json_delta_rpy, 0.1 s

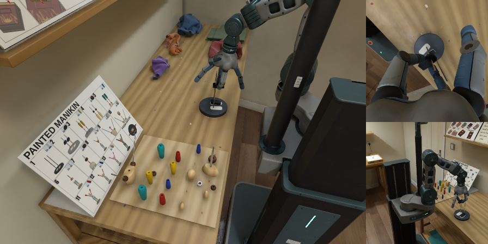R 233 397 161, -3 12 -99, 98 20 0, 19, tips 0 -20 158, 103 0 153, 0 19 157, -102 0 154. Base. Camera -670 307 758, 70 20 -68, 28 -96 0

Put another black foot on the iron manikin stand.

{"arm": {"position": {"x": -0.3, "y": -0.9, "z": -8.9}, "grip": 0.03}}
